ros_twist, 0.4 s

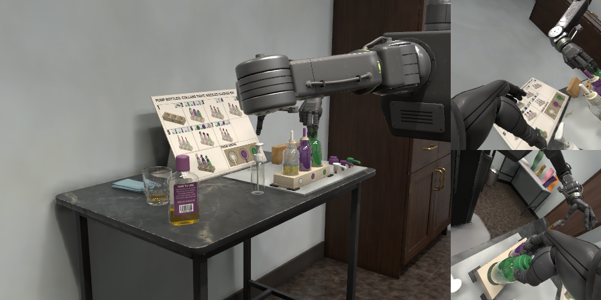R 446 -126 152, 0 0 -100, -33 95 0, 27, tips 13 19 105, 20 57 105, 6 61 106, -8 35 50, -18 34 45. L 476 136 220, 47 -43 -77, -57 51 -64, 80, tips 13 7 104, 18 -86 105, 3 -85 106, -11 -86 103, -24 -86 87. Base. Camera -310 1153 397, 65 -73 -20, -75 -66 -1

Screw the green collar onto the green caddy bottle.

right_twist: {linear: {x: -0.014, y: -0.005, z: -0.002}, angular: {x: -0.01, y: -0.01, z: 0.00}}
right_gripper: {position: 0.011}
right_thumb: {thumb_x: 0.000, thumb_y: -0.002, thumb_z: 0.000}
right_index: {index_x: -0.001, index_y: 0.000, index_z: 0.000}
right_middle: {middle_x: 0.000, middle_y: 0.000, middle_z: -0.002}
right_ring: {ring_x: 0.000, ring_y: 0.000, ring_z: -0.006}
right_little: {little_x: 0.000, little_y: 0.001, little_z: -0.004}
left_twist: {linear: {x: 0.000, y: 0.000, z: 0.000}, angular: {x: 0.00, y: 0.00, z: 0.00}}
left_gripper: {position: 0.080}
left_thumb: {thumb_x: 0.000, thumb_y: 0.000, thumb_z: 0.000}
left_index: {index_x: 0.000, index_y: 0.000, index_z: 0.000}
left_middle: {middle_x: 0.000, middle_y: 0.000, middle_z: 0.000}
left_ring: {ring_x: 0.000, ring_y: 0.000, ring_z: 0.000}
left_little: {little_x: 0.000, little_y: 0.000, little_z: 0.000}
cmd_vel: {linear: {x: 0.000, y: 0.000}, angular: {z: 0.000}}
